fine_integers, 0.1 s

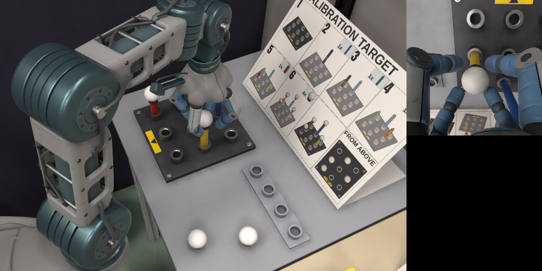R 369 -351 127, 0 0 -100, 95 -31 0, 48, tips 0 -34 156, 33 0 156, 0 33 157, -34 0 157. Base. Camera -207 -368 823, 60 2 -80, 3 -100 -1
36921,-35058,12709,25376,18452,28,4812,0,-3374,15627,3313,0,15650,0,3337,15654,-3361,0,15704,0,0,0

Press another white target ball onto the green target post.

36944,-35057,12722,25371,18455,22,5340,0,-3593,15700,3664,0,15666,0,3637,15754,-3634,0,15714,18,-1,1
